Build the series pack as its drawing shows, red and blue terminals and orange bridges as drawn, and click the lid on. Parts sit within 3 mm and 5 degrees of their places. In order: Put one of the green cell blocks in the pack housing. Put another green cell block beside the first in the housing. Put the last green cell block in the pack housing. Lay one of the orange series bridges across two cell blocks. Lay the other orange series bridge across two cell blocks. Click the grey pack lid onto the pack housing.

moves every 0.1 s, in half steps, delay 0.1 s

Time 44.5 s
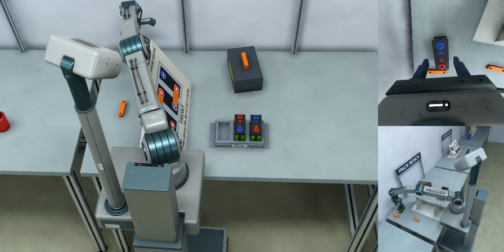C551 R421890671498600494521495402060e435811587

R501542499
R500528500
R500518500
hold
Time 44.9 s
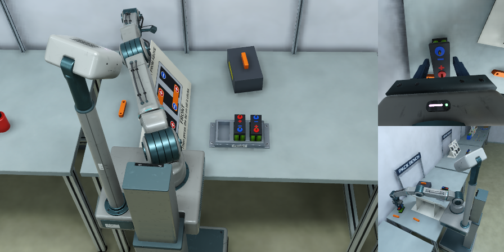C551 R421898671498600494521495402060e435814588

hold
R500498500501500501470
hold
hold
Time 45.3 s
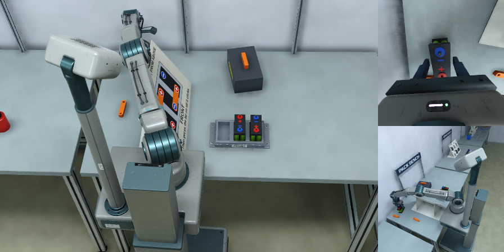C551 R421898671497600495521495402043e435814588

hold
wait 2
R501488499
R500474497
R497448497500500500500
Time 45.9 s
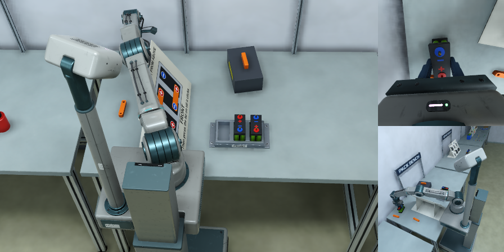C551 R421896671497600494521495402044e435812587

R496424496
R495406493
R494398489
R492394485500498500500
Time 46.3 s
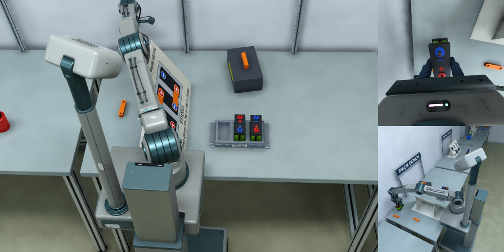C551 R420878669497600494521495402044e435802584

R491394481500494500500
R490396475500488500500
R487400469500482500500
R487402464500478500500
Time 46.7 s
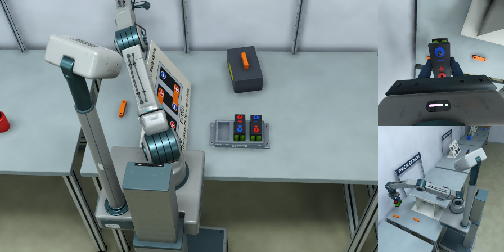C551 R418856664498600494529495405044e435789578

R487402461500478500500
R488404454500478500500
R492408447500478500500
R500412438500478500500
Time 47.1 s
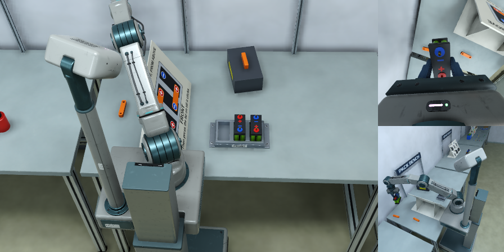C551 R415836654499600494545495411044e435774568

R511420429499478499500
R525432425499478499500
R536444425499478501500
R550458421499478501500
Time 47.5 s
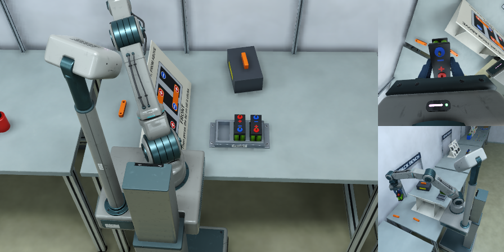C551 R420821638500600494560495420044e440759552

R560468419500478500500
R564474418500480500500
R567478420499480499500
R569484424499478499500
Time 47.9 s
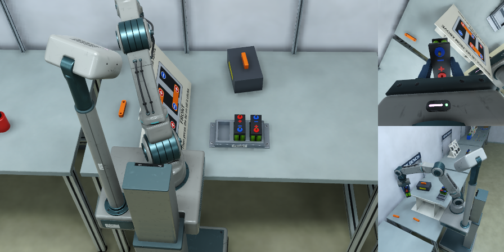C551 R435815618501600494573495432044e449747534

R572490430500478500500
R574496430500478500500
R576498428500478500500
R577502430499478499500
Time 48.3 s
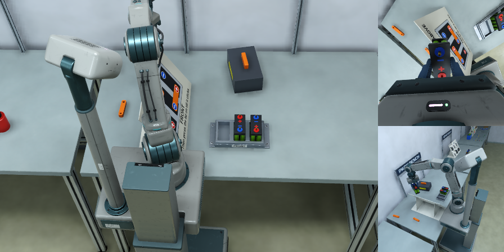C551 R449815605502600495583496444044e457742518

R580506432499478499500
R582510437500478500500
R582510437500480500500
R583512441499480499500
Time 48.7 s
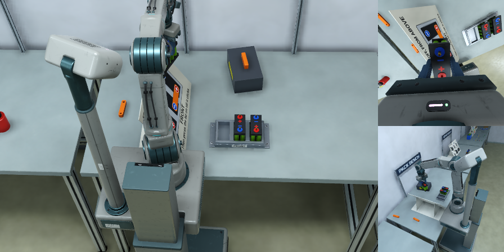C551 R467817590503600495591495459044e462740504

R584516446499478499500
R583522454500478500500
R584526458500478500500
R586530462499478499500
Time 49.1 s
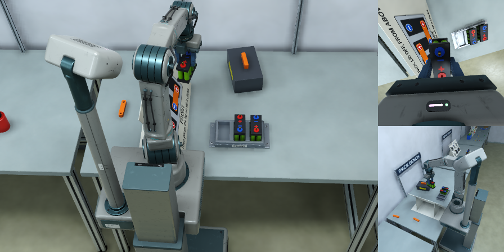C551 R486823579504600495597495475044e464740498

R586536465499478499500
R583544465500478500500
R580552465500480500500
R571562470500484500500
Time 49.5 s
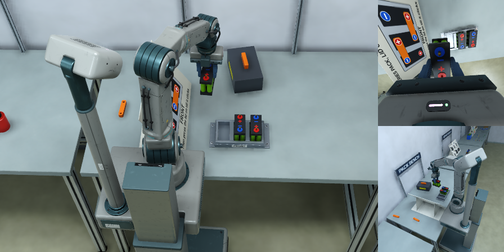C551 R504833572504600496599495491044e465740502

R560574476499490499500
R545586484
R528594487500498500500
R511598494
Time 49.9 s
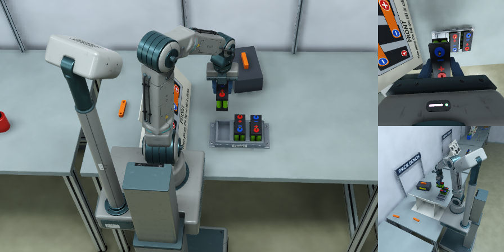C551 R514852568504600496600495496044e468742516

R501600499e510522587
R497600500e516528590
R497600500
R499592499
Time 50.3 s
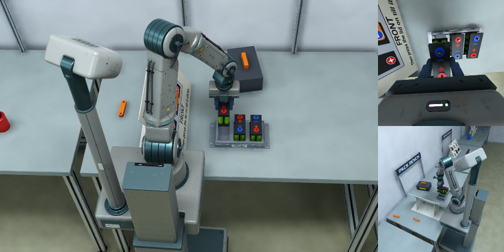C551 R515874567505600496600495496044e472748535

R499578501
R497554503
R497530503
R497510500
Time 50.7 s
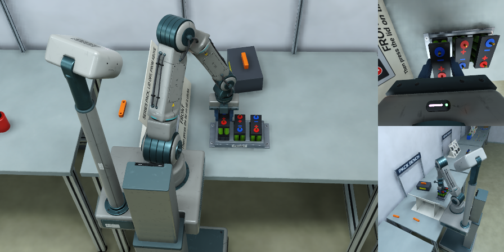C551 R514888567504600496600495496044e479754545

hold
R500498500
R500498500
hold
R500502500
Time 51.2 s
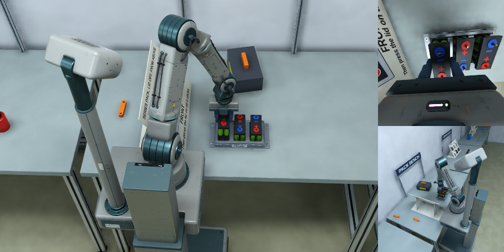C551 R514888568504600496600495496044e479754545

R501506499
R501508499
R500508500
R499506499
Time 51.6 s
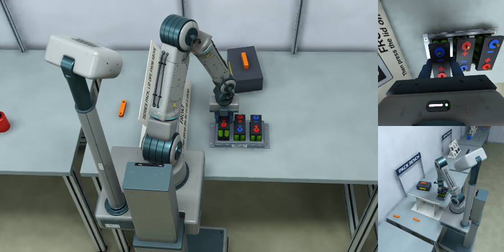C551 R514890567504600496600495496044e480755547

R499506499
R499508499
R500508500
R501508499
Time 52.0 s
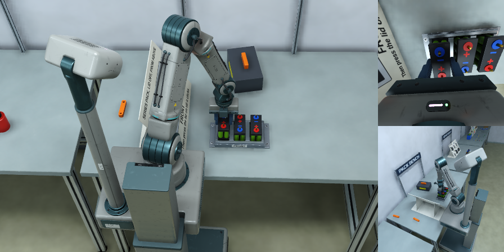C551 R514892567504600496600495496044e482756548

R501508499
R500508500
R500506500
R500506500
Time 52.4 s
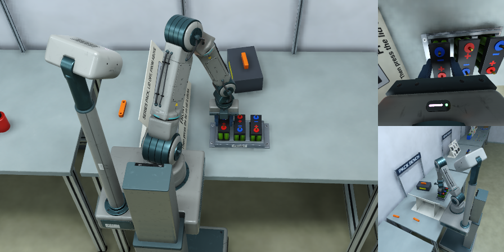C551 R514895567504600496600495496044e484757549

R500508500
R500508500
R500508500
R500508500
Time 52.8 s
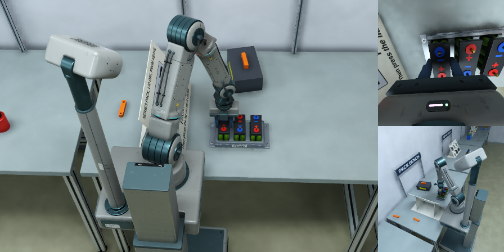C551 R514897567504600496600495496044e485759550

R500508500
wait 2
R500504500
R500504500500500500514
R500502500500500500508
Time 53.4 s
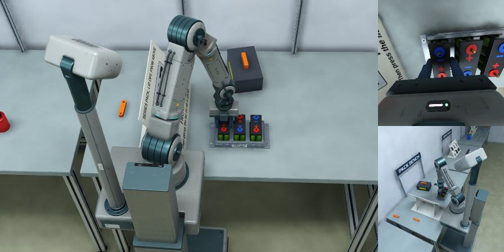C551 R514897567505600496600495496045e485759550

hold
hold
hold
hold
R500490500
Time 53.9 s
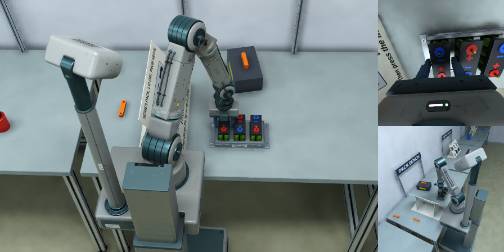C551 R514897567505600496600495496052e486759550

R499476499
R497452500
R496430502
R490414502
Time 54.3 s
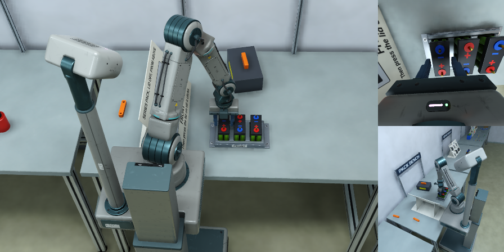C551 R514889567505600496600495496052e479753544

R485404502
R480400504
R476400505499502499500
R468404509
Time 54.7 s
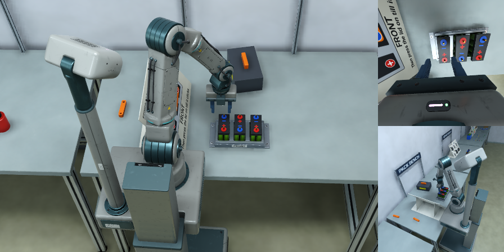C551 R510868568505600496600495496052e468744526

R457408509
R447418511
R437426516
R425438521499502501500
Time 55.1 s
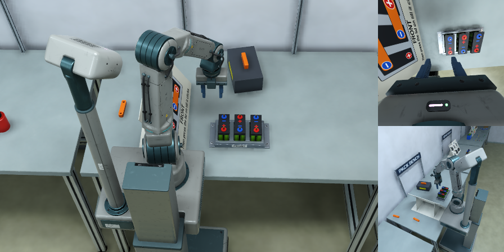C551 R500849570505600496600494495052e465740507

R416448524499502501497
R412456526
R409462526501500501500
R407468529501502501500
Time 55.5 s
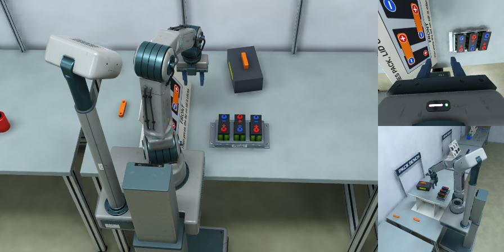C551 R482838575505600496600494494049e464740499

R405472530
R407478534
R407484534
R405490536499500501497
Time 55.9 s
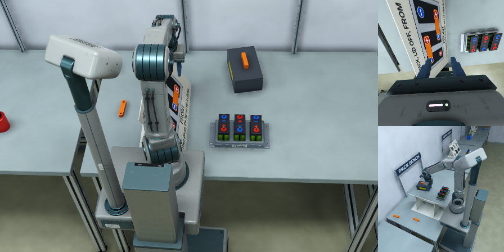C551 R461832582505600496600494493049e462740503

R404494540
R404496540501502501500
R404496540
R404502537
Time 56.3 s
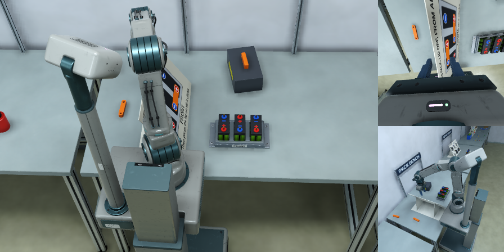C551 R440831590505600496600495492046e456741512

R405510536500500500500
R410524537
R414536538501502501500e450520555
R424556533
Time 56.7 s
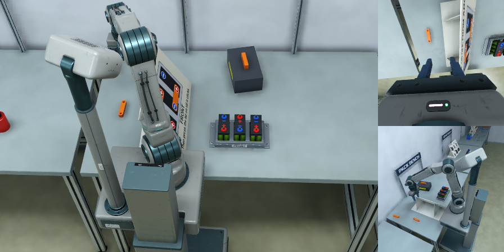C551 R420834599505600495599494491046e447744524

R438574527
R461588522
R481594518
R494598513500502500500
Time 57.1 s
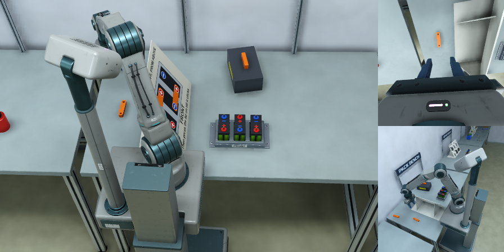C551 R408851604505600496599495491046e438750536

R496600510
R496600507
R497600506
R499602501
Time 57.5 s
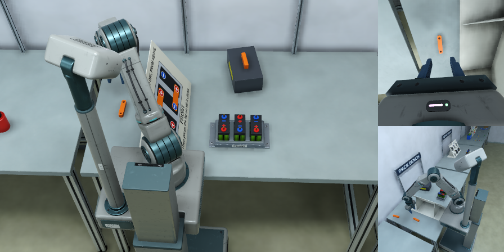C551 R407873606505600495599494490046e432759548

R497602497
R499592499
R500578500
R500554500
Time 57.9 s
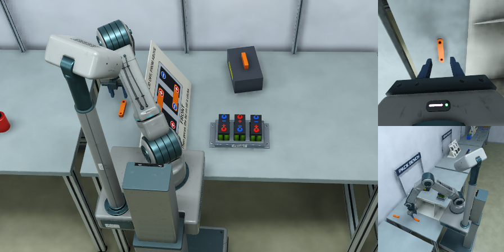C551 R406894606505600495599494490046e426769558

R499532499
R499514499
hold
hold
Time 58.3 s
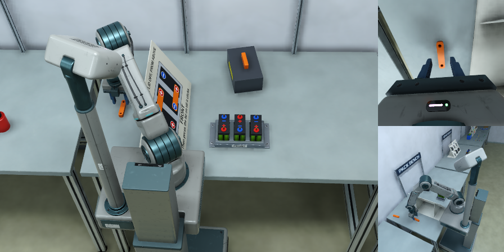C551 R406901606505600496599495490046e425771560

hold
R500502500
R501506501500500500496
R500514500
R500520500500500500496
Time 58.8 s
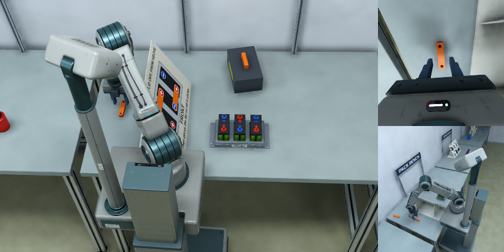C551 R406902606505600496599495490042e425772561

R500526500
R500530500
R501528499
R501522499
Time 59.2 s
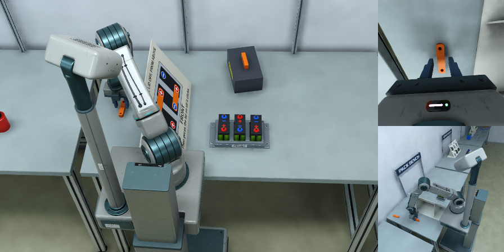C551 R406909606505600496599494490038e424776564

R500516500
R500510503
hold
hold
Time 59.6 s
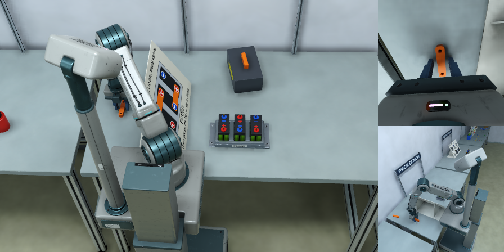C551 R406911606505600496599495490038e423778565

R501500499500498500474
hold
hold
hold
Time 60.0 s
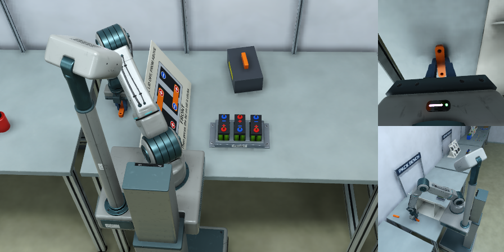C551 R406911606505600496599495491020e423778565

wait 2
R500488500
R501474499
R500452497
R499430499
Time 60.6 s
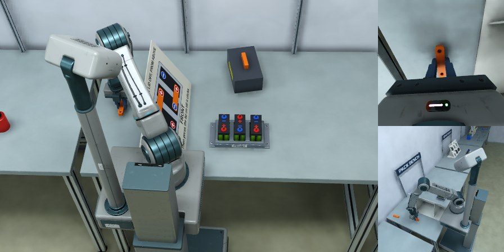C551 R406905606505600496599495491020e424774562

R500410497
R500400494
R500398494
R501398496
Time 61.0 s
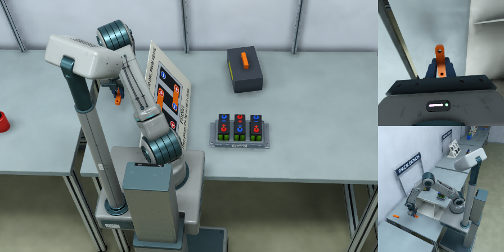C551 R406885605505600496599495491020e429762551

R504398501
R506396503500502500500
R507398501500510500500
R507398498500520500500
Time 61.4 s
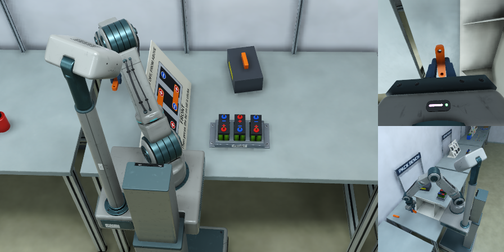C551 R407862605505600496599495487020e436753540

R508398494499526501500
R514400488499528501500
R532410480500528500500
R554422473499528499500
